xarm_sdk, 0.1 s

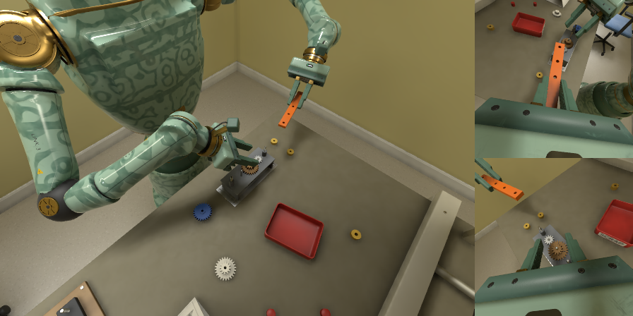R 467 11 115, 40 65 -64, 85 -52 1, 44. L 453 233 146, 19 -74 -65, -97 -24 0, 21. Base. Camera 676 -265 588, -39 42 -82, 73 68 0
right.set_servo_cartesian([467.0, 10.6, 114.6, 179.3, -50.3, 59.3])
right.set_gripper_position(341)
left.set_servo_cartesian([453.0, 233.0, 146.1, -179.7, -49.7, -76.2])
left.set_gripper_position(164)
base.move(0.0, 0.0, 0.0)

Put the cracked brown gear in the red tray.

right.set_servo_cartesian([467.3, 10.4, 107.8, 179.3, -50.3, 59.5])
left.set_servo_cartesian([452.8, 232.9, 146.2, -179.7, -49.7, -76.2])
left.set_gripper_position(118)
base.move(-0.1, -0.1, 0.0)
